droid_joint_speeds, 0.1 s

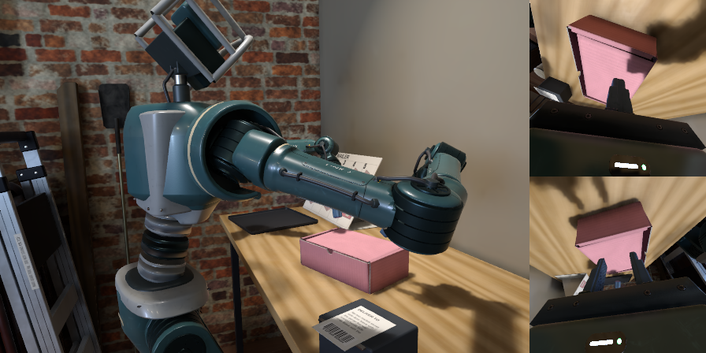R joints 51 64 -48 101 -74 83 -63, 437 -251 148, -3 57 -82, -100 -5 0, 42. L joints 83 18 -86 82 -77 75 -24, 466 -32 138, -17 -38 -91, 98 5 -20, 0. Torso joints 444. Base. Camera -244 -787 404, 52 84 -14, 85 -53 -4

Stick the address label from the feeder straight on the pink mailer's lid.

[0.00, 0.00, 0.00, 0.00, 0.00, 0.00, 0.00, 0.62, 0.00, 0.00, 0.00, 0.00, 0.00, 0.00, 0.00, 1.00, 0.000, 0.009, 0.102, -0.32]
